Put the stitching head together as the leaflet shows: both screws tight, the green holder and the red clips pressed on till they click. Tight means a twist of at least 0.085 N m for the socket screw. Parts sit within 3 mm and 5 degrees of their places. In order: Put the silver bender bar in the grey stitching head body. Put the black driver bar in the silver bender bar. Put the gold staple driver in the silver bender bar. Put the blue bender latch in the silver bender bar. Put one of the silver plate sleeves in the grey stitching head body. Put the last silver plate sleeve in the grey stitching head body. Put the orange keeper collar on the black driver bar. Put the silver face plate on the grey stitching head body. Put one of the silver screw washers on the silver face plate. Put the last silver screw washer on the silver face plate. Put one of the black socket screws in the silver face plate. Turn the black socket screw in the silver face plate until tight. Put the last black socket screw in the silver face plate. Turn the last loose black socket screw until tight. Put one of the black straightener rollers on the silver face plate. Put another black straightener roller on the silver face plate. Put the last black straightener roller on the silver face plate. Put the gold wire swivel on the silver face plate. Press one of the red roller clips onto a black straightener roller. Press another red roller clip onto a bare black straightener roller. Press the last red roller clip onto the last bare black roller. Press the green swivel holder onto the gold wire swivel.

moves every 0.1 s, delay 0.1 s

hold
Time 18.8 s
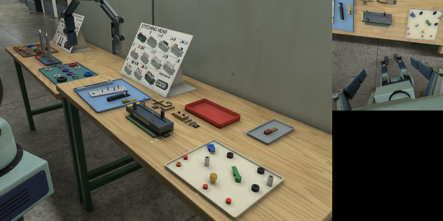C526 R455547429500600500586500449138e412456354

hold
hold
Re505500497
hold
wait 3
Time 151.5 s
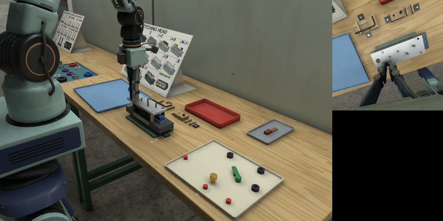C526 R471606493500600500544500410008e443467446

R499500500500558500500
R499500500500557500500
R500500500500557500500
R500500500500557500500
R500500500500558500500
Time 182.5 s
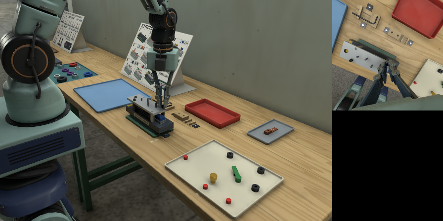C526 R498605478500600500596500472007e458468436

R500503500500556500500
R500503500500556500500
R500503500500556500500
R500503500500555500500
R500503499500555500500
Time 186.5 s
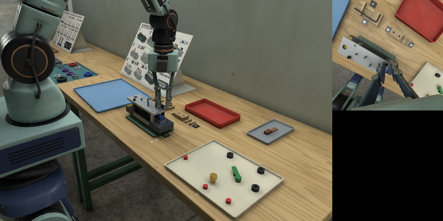C526 R498606478500600500600500501017e459469436

R499501500500446500500
R499500500500446500500
R500500499500447500500
R500500500500447501500
R499500500500446501500
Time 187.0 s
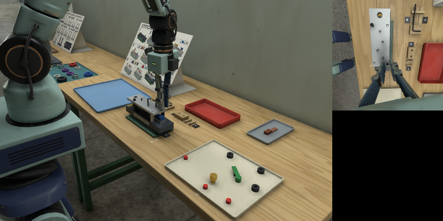C526 R497606478500600499550500586017e464470429

R499500501500451500483
R499500500500469500500
R499500500
R499500499500499500500
R499500499500505500500
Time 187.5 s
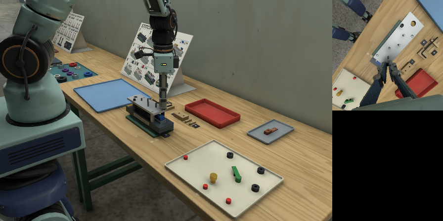C526 R497606478500600500494500600008e469471425

R499500499500525500500
R499500499500547500500
R499500499500557500500
R499500499500559500500
R499500499500559500500
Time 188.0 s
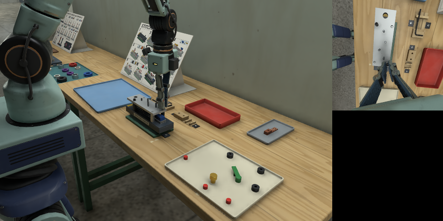C526 R497606478500600500569500573008e464469430

R499500500500558500500
R499500500500557500500
R499500500500558500500
R500500500500558500500
R500500500500558500500
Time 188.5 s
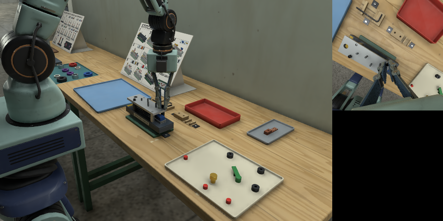C526 R498606477500600500596500472008e458468437

R500500500500558500500
R500500501500557500500
R500500501500557500500
R501501501500557500500
R501500500500558500500
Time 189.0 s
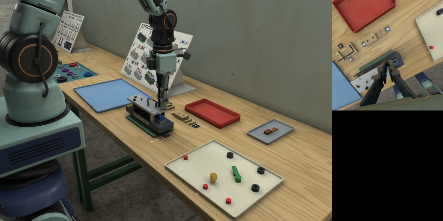C526 R497606477500600500529500404008e453468442

R501500500500558500500
R501501500500557499500
R501501500500557499500
R501501500500557499500
R501501499500557500500
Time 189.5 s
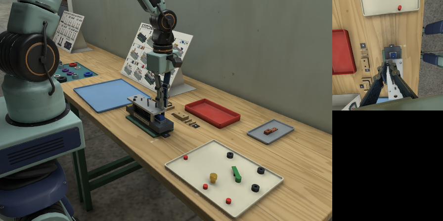C526 R497606477500600500420500440008e447469450

R501500499500557500500
R501500499499558500500
R500500499499558500500
R500500499499558499500
R500500499499558499500
